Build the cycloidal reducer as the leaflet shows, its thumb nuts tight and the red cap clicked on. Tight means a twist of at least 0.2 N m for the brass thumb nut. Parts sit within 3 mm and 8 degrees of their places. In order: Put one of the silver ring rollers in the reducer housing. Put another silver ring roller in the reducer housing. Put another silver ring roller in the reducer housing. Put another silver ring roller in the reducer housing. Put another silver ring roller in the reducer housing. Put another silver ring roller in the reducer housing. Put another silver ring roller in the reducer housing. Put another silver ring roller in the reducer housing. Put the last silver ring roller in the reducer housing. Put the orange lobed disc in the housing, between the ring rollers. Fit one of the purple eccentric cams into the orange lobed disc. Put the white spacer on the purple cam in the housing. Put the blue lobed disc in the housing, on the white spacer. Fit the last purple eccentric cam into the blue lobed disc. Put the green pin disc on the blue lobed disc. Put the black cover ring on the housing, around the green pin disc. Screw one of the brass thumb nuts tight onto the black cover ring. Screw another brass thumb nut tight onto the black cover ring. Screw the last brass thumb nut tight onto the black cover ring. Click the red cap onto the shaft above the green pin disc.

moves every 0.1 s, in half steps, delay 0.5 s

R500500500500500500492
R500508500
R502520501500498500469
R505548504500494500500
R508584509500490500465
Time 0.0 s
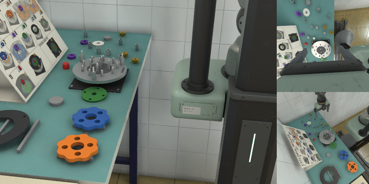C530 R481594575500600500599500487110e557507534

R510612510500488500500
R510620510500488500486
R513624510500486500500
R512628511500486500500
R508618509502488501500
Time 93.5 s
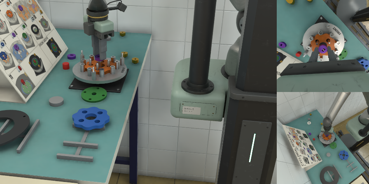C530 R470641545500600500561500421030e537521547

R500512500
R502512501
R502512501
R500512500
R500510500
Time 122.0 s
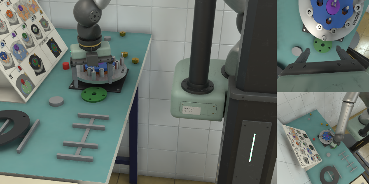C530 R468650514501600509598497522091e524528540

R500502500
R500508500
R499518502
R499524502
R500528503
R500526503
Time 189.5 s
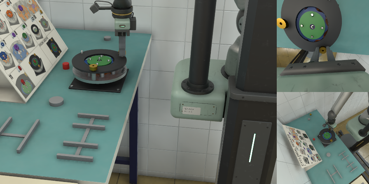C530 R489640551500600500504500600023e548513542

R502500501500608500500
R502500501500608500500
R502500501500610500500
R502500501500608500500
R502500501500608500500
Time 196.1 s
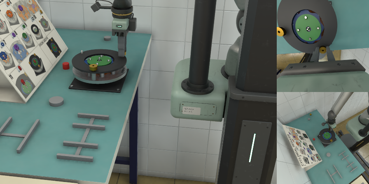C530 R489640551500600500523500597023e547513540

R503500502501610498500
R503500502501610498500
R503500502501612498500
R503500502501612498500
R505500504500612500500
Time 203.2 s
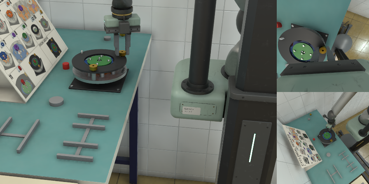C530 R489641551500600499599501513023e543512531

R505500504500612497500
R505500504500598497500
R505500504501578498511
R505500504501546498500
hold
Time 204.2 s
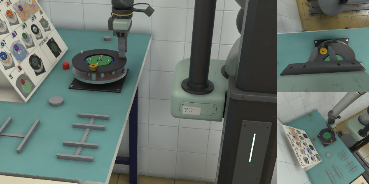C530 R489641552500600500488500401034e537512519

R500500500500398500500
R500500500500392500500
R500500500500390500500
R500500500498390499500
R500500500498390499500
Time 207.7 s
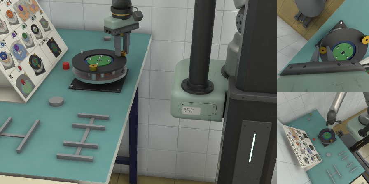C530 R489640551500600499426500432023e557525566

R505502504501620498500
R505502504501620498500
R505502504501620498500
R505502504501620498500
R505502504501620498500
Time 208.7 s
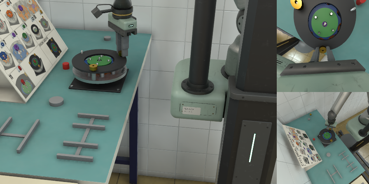C530 R489641551499600500457500590023e550515547

R505502504500620500500
R504502505500620500500
R504502505500622500500
R504502505500622500500
R506502505500620500500
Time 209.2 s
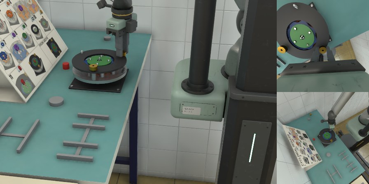C530 R489641551499600500562500578023e546513538

R506502505500620500500
R506502505500620500500
R506502505501620498500
R506502505500618497500
R506502505500606500500
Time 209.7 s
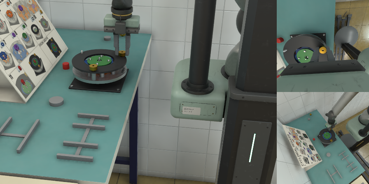C530 R489641551499600500598501479023e542512529

R505502504501590498500
R500502503501574498500
R499502504500562500500
R499500504502550501500
R498500506502540501500
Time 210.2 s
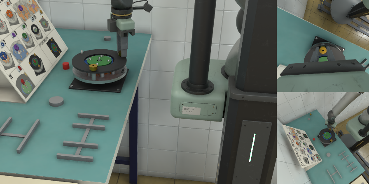C530 R489641551500600500529500404025e538512522

R498500506502530501500
R500500507502518501500
R500500507502512501500
hold
hold
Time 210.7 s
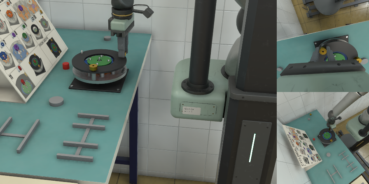C530 R489641551500600500472500404024e536513517

R498500506502506501511e494504491
R499498504e494504485
R499490502e499500484
R500480503501502498500
R498466516501494498500
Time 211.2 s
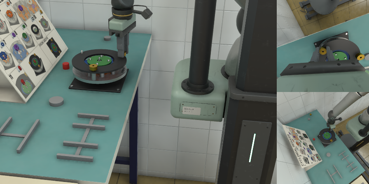C530 R489641551500600500463500407023e536513516

R496458535502482501500
R497474570503460500500
R496498605504442498503
R493514622504434498500
R495516626504430498500
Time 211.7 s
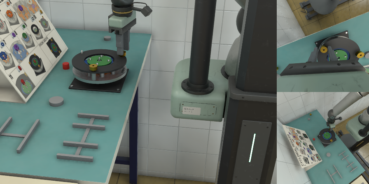C530 R489638552501600500462501408034e536513514

R495516626505428496500
R494518628505428496500
R494518628505428496500
R494518628506428495500
R495518626506428495500
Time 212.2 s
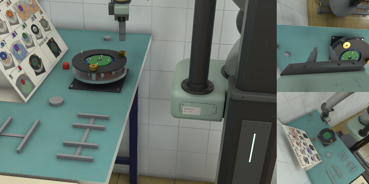C530 R488635577501600503508503400037e535515524

R495518626506428495500
R494520628505430494500
R493522622505432494500
R497534598505446494500
R498540569504462495500
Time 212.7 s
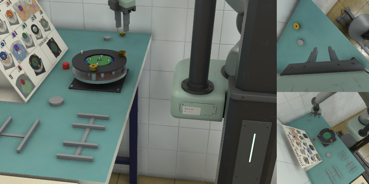C530 R486640612501600509570505428037e531526547

R495534534502478497500
R498520513
R497508500
hold
hold
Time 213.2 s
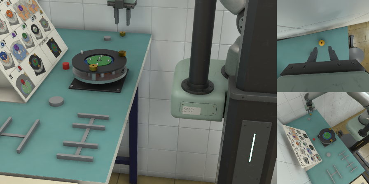C530 R485647643501599513598501479037e531545569

hold
hold
R500504497500498500500
R501508496500496500500
R501516496
R501524496500498500500
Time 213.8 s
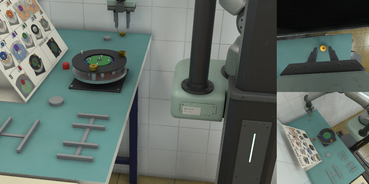C530 R484651646501599514599501485037e531550573

R500528497
R500526500
R500518500
R500510500500500500463
R500504500
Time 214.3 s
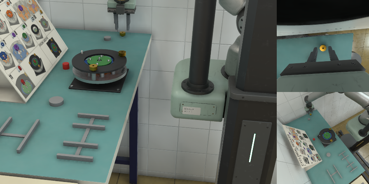C530 R485654645501599514599501487037e531551573

hold
hold
hold
hold
hold
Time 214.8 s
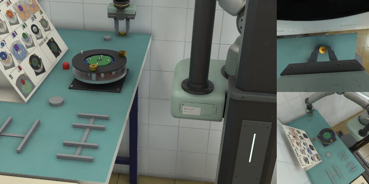C530 R485659645501599514599501488025e530553574

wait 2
R500492500
R500482500
R498460496
R495446486
R486446459500498500500
R475458431
R467468405500498497500
R463472392500498497500
R461474388500496500500
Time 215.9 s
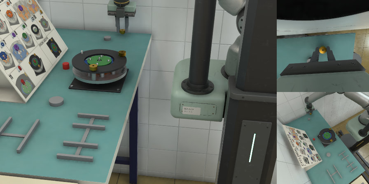C530 R484654644501599514599501488024e530551573

R460476387
R461478386498498499500
R461478386498498499500
R460476387500496500500
R460476387
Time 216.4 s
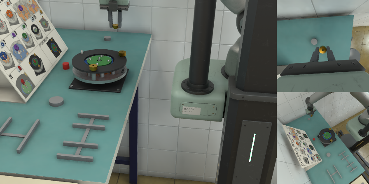C530 R477643624501599514599500490024e529537559

R461476386498498499500
R461476388498498499500
R462482391500496500500
R464488398
R473506422
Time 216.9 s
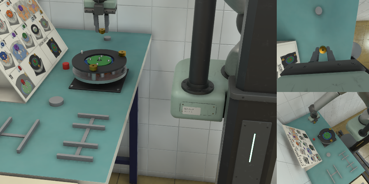C530 R467637593501599514600500493024e527526541

R482522451
R491524478
R498516493
R500508500
hold
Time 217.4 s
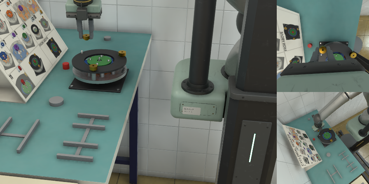C530 R457631562501599514600500495024e525522526

hold
hold
R502502501500498500500
R502504501
R500506500
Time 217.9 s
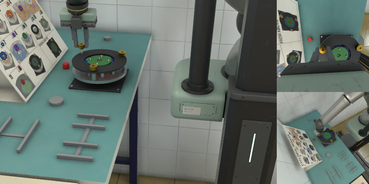C530 R454636556501599514600500495024e522524524

R500506500
R500508500
R500510500
R500510500
R500508500
R500506500
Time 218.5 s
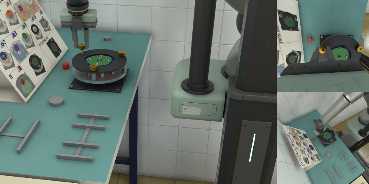C530 R454637556500599514600500496024e522524524

R500504500
hold
hold
R500502500500500500510
hold
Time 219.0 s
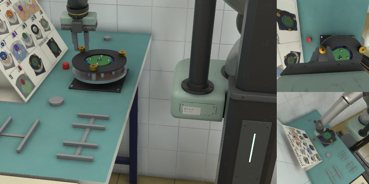C530 R454639556501599514600500496024e521525524

hold
hold
R500500500497500500500
R500500500489500502500
R500500500483500502500
R499500502482500501500
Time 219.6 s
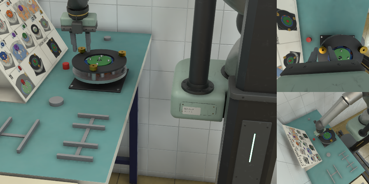C530 R454640556500599514600500496034e521525524

R500500500483488500500
R500500500491460498500
R500500500498432499500
R500500500500408500500
R502502501499394502500
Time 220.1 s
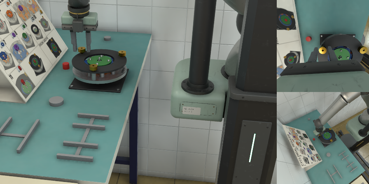C530 R454640556499600505600501496034e522525528

R500502500500390500500
R500500500500390500500
R500498500500390500500
R502500501500390500500
R500500500500390500500
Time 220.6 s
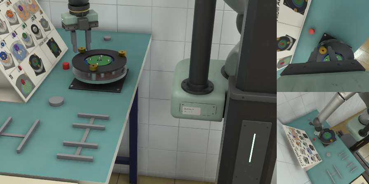C530 R454640556500600500586500552034e524527536

R500500500500390500500
R500500500499390502500
R500500500500390500500
R500502500500390500500
R498500499500390500500
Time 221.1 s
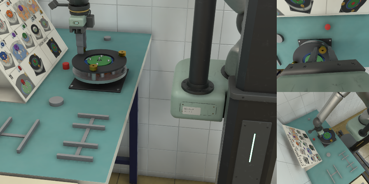C530 R454640556500600500497500600034e527528546

R500500500500390500500
R500500500500390500500
R500502500500390500500
R500500500499396502500
R500500500499410502500
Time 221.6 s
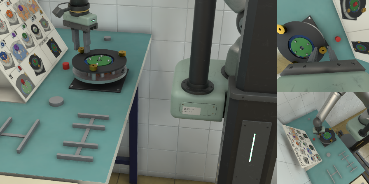C530 R454640556501600500412501547034e530532555

R500500500500434500466
R500500500500468500500
R500500500500492500500
hold
hold
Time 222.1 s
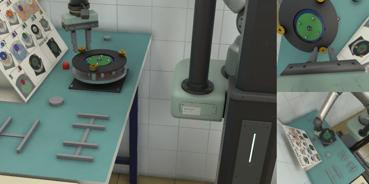C530 R454640556500600500414500450034e533538564

hold
R502500501500530500500
R502500501500564500500
R502498501500588500500
R502500501500602500500
R502500501501608498500
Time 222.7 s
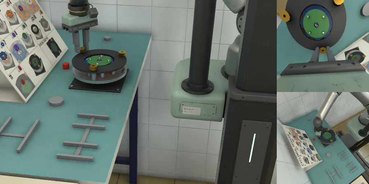C530 R454640556500600500427500432024e534540567

R502500501501610498500
R502498501500610500500
R502498501500610497500
R502500501500610497500
R502500501500608500500
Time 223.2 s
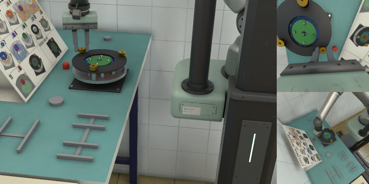C530 R454640556500600500400500496024e532536562

R502500501501608498500
R502500501500608497500
R502500501498610499500
R502500501500610500500
R502500501498608499500
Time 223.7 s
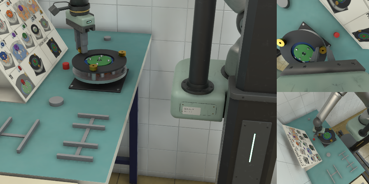C530 R454640556500600500447500585023e529531552

R502500501498608499500
R502500501500608500500
R500500503500608500500
R500500503498610499500
R500500503498610499500
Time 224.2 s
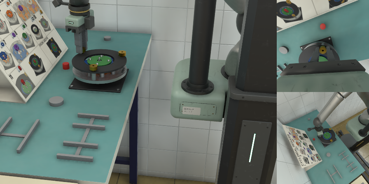C530 R454640556499600500546501589023e526527542

R500500503501608498500
R502500501501608498500
R502500504501608498500
R503500502501610498500
R503500502501610498500
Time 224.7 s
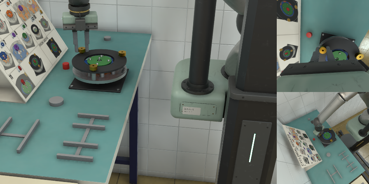C530 R454640556500600499600501506023e523526534

R503500502500606497500
R503500502498592499500
R503500502500572500511
R502500501501542498500
R502500501
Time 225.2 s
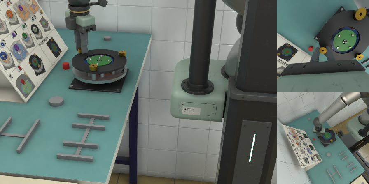C530 R454640556499600500556500417023e519527524

hold
R500500500500494500500
R498500499500470500500
R500500500500440500500
R500500500500414500500
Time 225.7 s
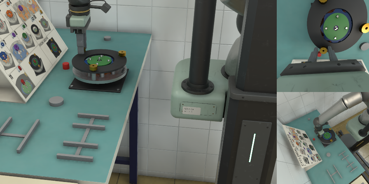C530 R454640556500600500494500400034e517528518

R500500500500400500500
R500500500500394500500
R500500500498392499500
R500500500498390499500
R500500500500390500500
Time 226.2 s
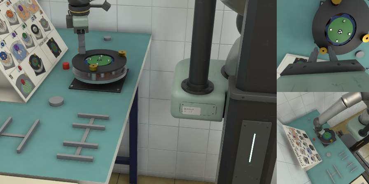C530 R454640556500600500526500403034e517527520

R500500500499392502500
R500500500500392500500
R500500500500392500500
R501500498500392500500
R500500500500392500500
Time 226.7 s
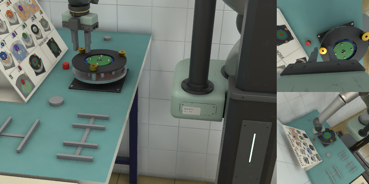C530 R454640556500600500596500472034e521526529

R500500500500392500500
R500500500500392500500
R500500500500392500500
R500500500500392500500
R500500500500392500500
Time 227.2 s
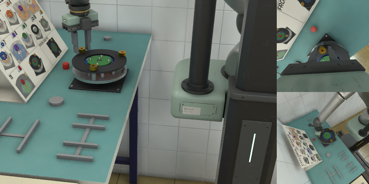C530 R454640556500600500573500568034e524527538

R500500500500392500500
R500500500500392500500
R500502500500392500500
R500500500500392500500
R500500500500392500500
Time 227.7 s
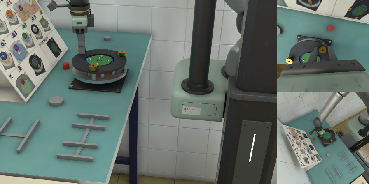C530 R454640556500600500479500598034e528529547

R500500500500392500500
R500500500500392500500
R500500500500394500500
R500502500500408500500
R500500500499426502466
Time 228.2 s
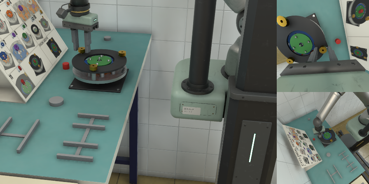C530 R454640556500600500405500532034e531533557

R500500500500458500500
hold
R502500501500500500500
hold
hold
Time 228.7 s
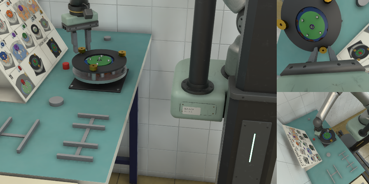C530 R454640556500600500419500441034e533538565

R503500502500530500500
R503500502501562498500
R503502502501588498500
R503502502500604500500
R503502502500610497500
R503502502500610497500
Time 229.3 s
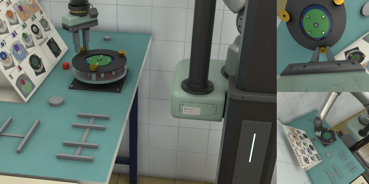C530 R454640556500600500427500432023e534540567

R503502502501612498500
R503502502501612498500
R503502502501610498500
R503502502501610498500
R503502502500612497500
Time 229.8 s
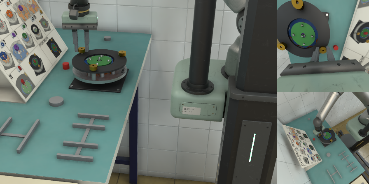C530 R454640556500600500400500506023e532535560

R503502502498612499500
R502502504500612500500
R502502504501612498500
R502502504500612497500
R502502504500610500500
